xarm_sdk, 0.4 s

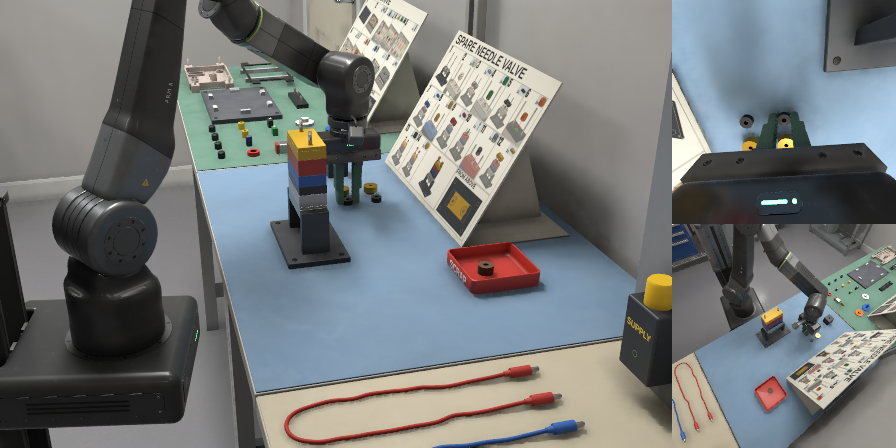R 438 259 16, -1 0 -100, -98 -20 0, 18. Base. Camera 363 -1150 598, 3 91 -41, 100 -4 -1
arm.set_servo_cartesian([438.0, 259.4, 16.2, 179.7, 0.2, -78.5])
arm.set_gripper_position(141)
base.move(0.0, 0.0, 0.0)

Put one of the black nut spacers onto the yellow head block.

arm.set_servo_cartesian([438.3, 259.3, 42.9, 180.1, -0.1, -78.5])
arm.set_gripper_position(119)
base.move(-0.1, 0.1, 0.0)
